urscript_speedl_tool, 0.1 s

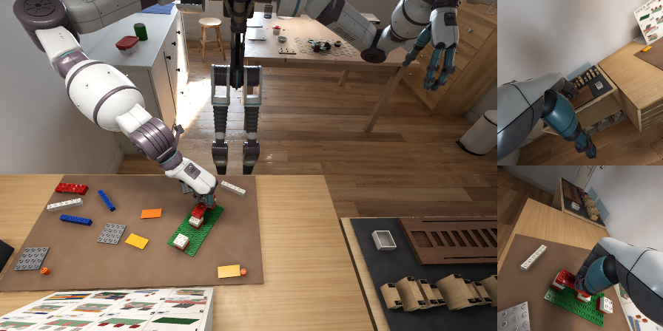R -104 648 427, 0 100 0, 90 0 -43, 0, tips 21 48 154, 25 65 155, 9 54 92. L 552 336 721, 0 100 0, -6 0 100, 119, tips 21 13 152, 30 -130 154, 6 -130 154. Base. Camera 748, 4 74 67, 100 -6 0

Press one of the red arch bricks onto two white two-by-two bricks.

speedl(in_tool([0.000, 0.000, 0.029, 0.00, 0.00, 0.00]), a=5) # right
rq_move(255) # right
set_thumb([0.000, 0.009, -0.001]) # right
set_index([0.004, -0.024, -0.008]) # right
set_middle([0.000, 0.000, -0.019]) # right
speedl(in_tool([0.000, 0.000, 0.000, 0.00, 0.00, 0.00]), a=5) # left
rq_move(0) # left
set_thumb([0.000, 0.000, 0.000]) # left
set_index([0.000, 0.000, 0.000]) # left
set_middle([0.000, 0.000, 0.000]) # left
set_base([0.000, 0.000, 0.00])
